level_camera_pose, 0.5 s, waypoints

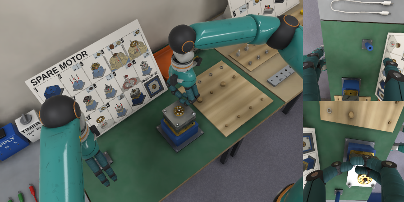R 28 652 444, -2 99 -10, 73 -6 -68, 0, tips 0 -10 129, 12 2 127, -12 9 131. L -217 607 237, 0 100 0, -57 0 82, 126, tips 0 76 146, 12 -74 147, -12 -74 147. Base. Camera 778, -9 82 56, 99 11 0
R507663361498599490573494432000t500500500i500500500m500500500 L446652309500600500443500582126t500500500i500500500m500500500 B500500500

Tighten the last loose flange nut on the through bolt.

R508663360498599490538491408000t500498500i500501500m500501500
